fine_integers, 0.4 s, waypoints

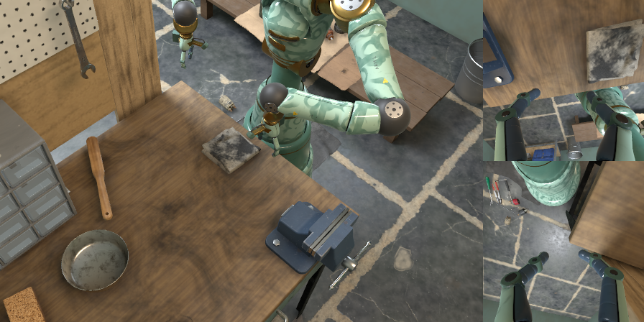R 195 -233 895, 0 0 -100, 91 42 0, 32, tips 0 -22 96, 0 22 97. L 300 170 952, 0 1 -100, -26 -97 0, 51, tips 0 31 97, 0 -31 97. Camera 919 584 1904, -46 -36 -81, -68 73 6
19524,-23317,89492,-16865,-26491,-18,3221,0,-2155,9621,0,2156,9684,30041,17044,95160,-31100,4092,54,5054,0,3089,9650,0,-3055,9658

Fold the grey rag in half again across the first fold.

done
